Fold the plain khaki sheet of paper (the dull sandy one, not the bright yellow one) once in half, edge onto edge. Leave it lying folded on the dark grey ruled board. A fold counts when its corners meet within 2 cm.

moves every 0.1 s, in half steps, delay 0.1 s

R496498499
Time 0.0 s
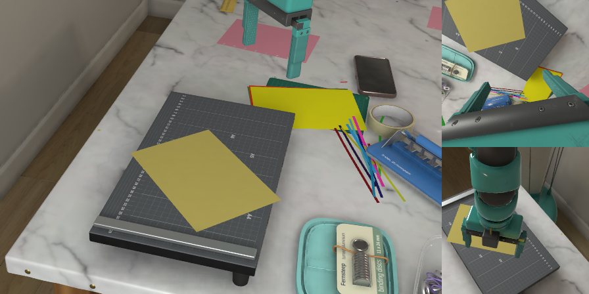C535 R529621481500600500447500585110e496545438

R495500496
R490506492
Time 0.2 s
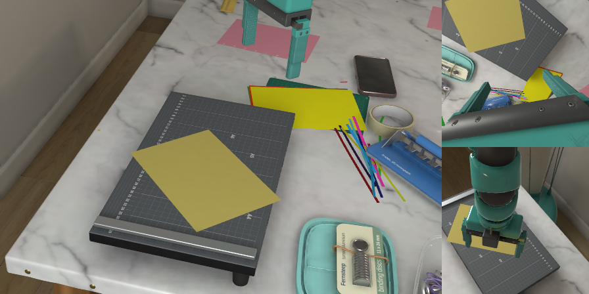C535 R529621481500600500447500585110e496545438

R484514481e493530480
R472526468e487534463
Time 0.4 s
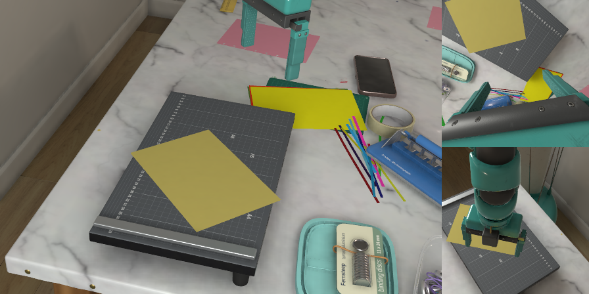C535 R528621480500600500447500585110e495547437

R466534461e476544456
R460538454
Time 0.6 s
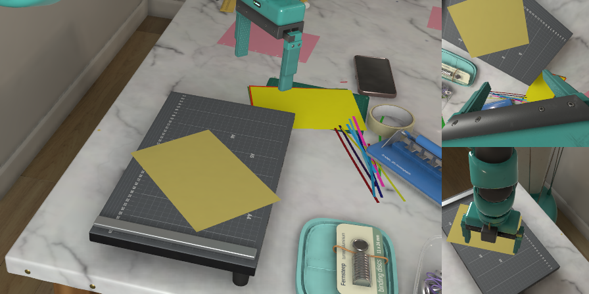C535 R526625476500600500448500585110e494551433

R455544450
R456540453
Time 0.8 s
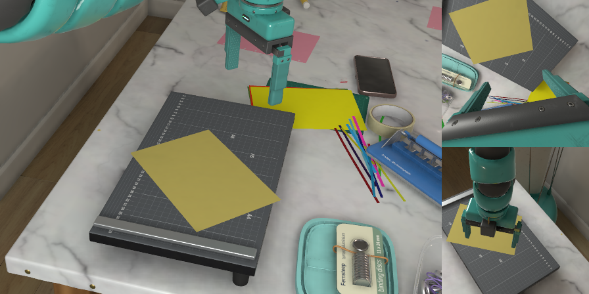C535 R522629471500600500447500585110e489557429

R457540456
R458540454498498499500e422554496
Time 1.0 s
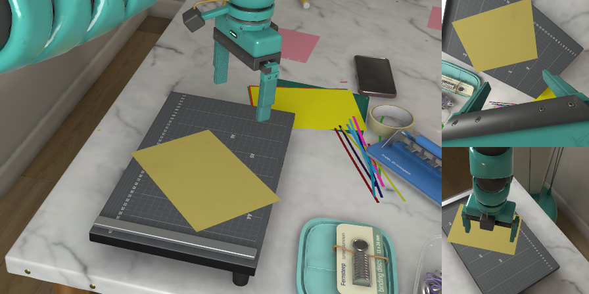C535 R517633467500600501448499585110e482564426

R454544448
R454546448
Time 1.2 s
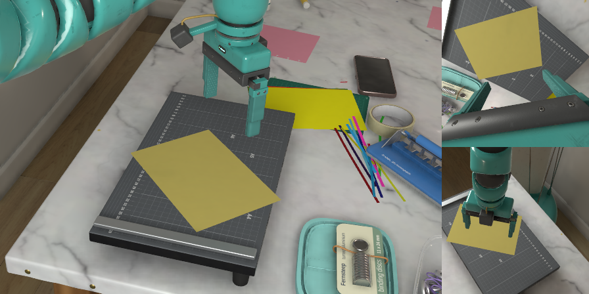C535 R513637462500600501447499585110e474569425

R458540454
R468528466498500499500
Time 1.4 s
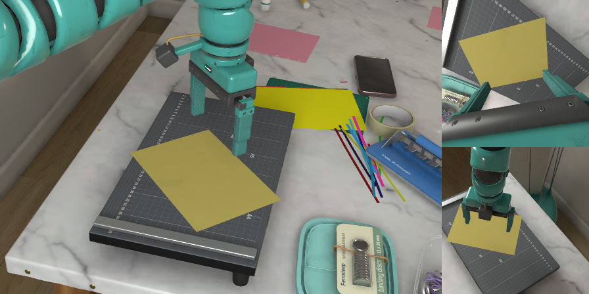C535 R509642456500600501447499585110e465574425

R478518479
R487512489
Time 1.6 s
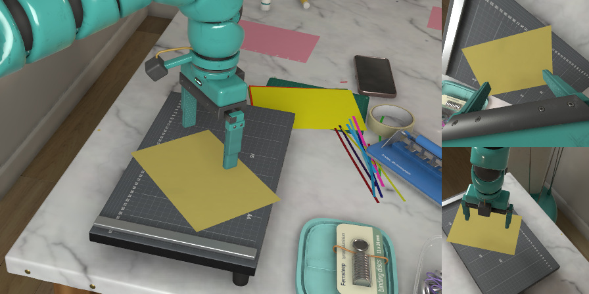C535 R506644453500600501447499585110e459577425

R491506495
hold
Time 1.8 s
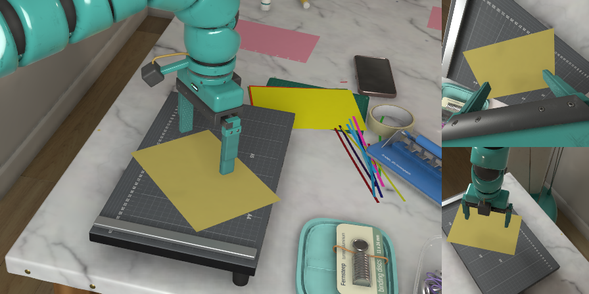C535 R505646452500600500447500585110e458578424

hold
hold
hold
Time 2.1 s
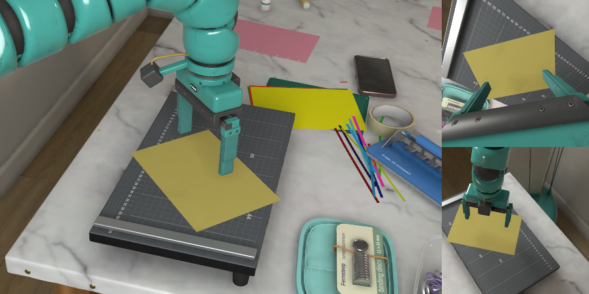C535 R505646452500600500447500585110e457579424

R497498501
R497496503
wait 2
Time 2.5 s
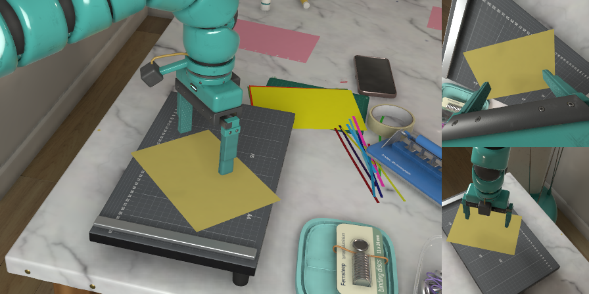C535 R505646452500600500447500585110e457578425

hold
R496510499
R497522497
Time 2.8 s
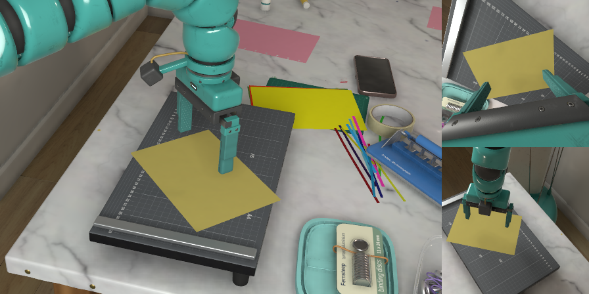C535 R505645452500600500447500585110e457578425

R498534495
R500540494
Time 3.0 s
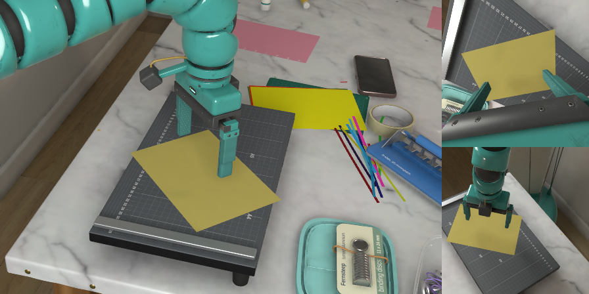C535 R505648452500600500447500585110e457580424

R500538496
R499528497
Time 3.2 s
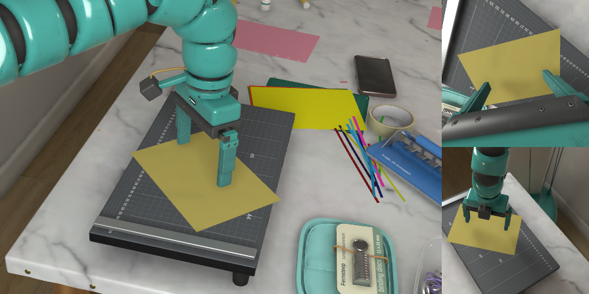C535 R505652451500600500447500585110e458582423

R498514499
R497508501
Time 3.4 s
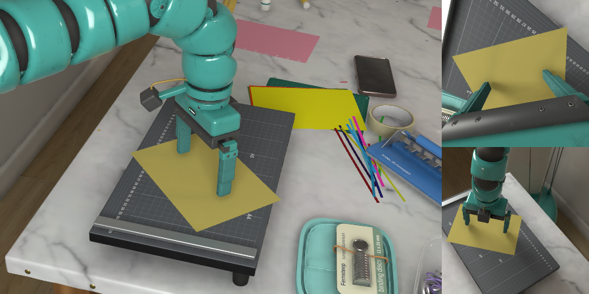C535 R505656451500600500447500585110e458584422

hold
hold
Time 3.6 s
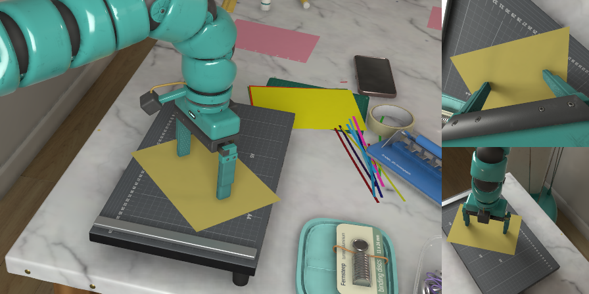C535 R505657451500600500447500585110e459585422

hold
R497504501
R497508501
hold
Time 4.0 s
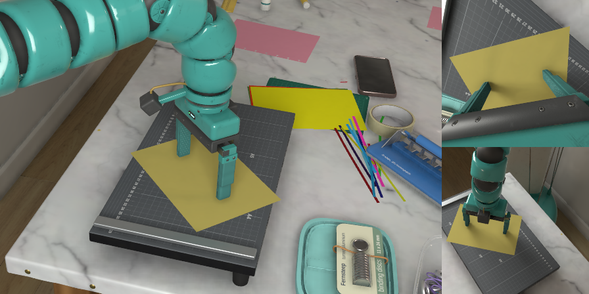C535 R505657451500600500447500585110e459585422

hold
R497510501500500500495
R497510501500500500490
hold
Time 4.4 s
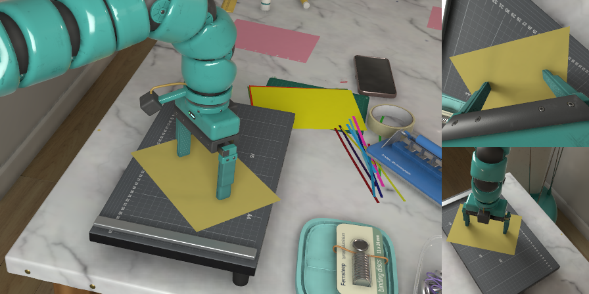C535 R505657451500600500447500585110e459585422

R497508501500500500490
hold
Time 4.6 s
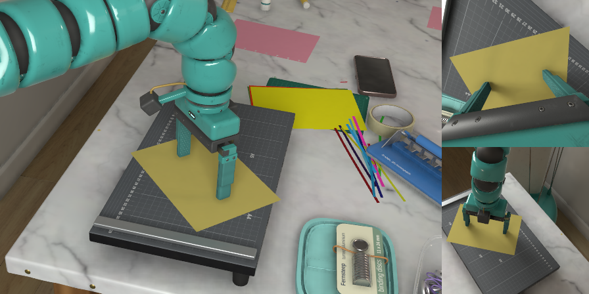C535 R505657451500600500447500585101e459585422

R498506499500500500490
hold
R497504501500500500490
hold
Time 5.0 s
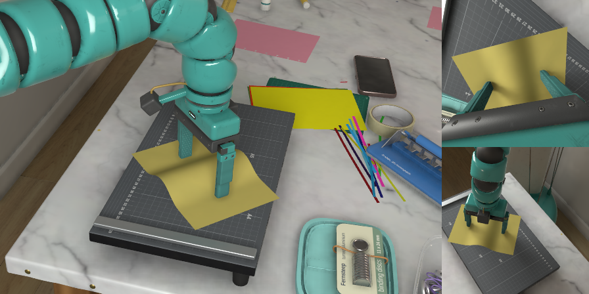C535 R505657451500600500447500585100e459585422

R497502501500500500490
R498502499500500500493
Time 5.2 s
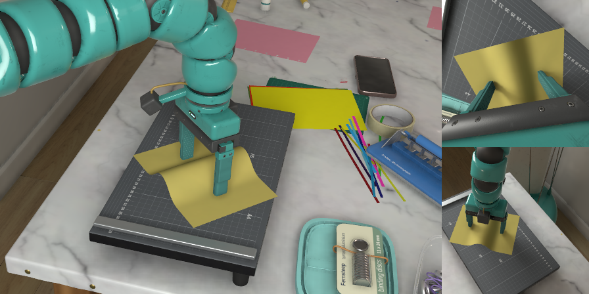C535 R505657451500600500447500585091e459585422

hold
hold
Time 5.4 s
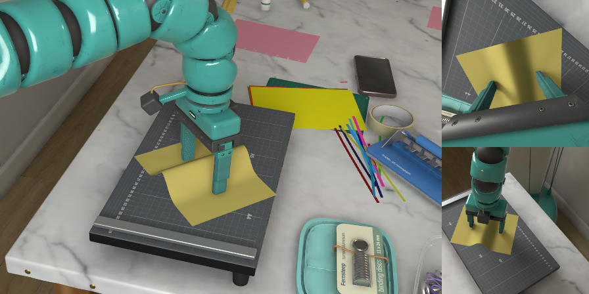C535 R505657451500600500447500585084e459585422

hold
hold
R496496500500498500496
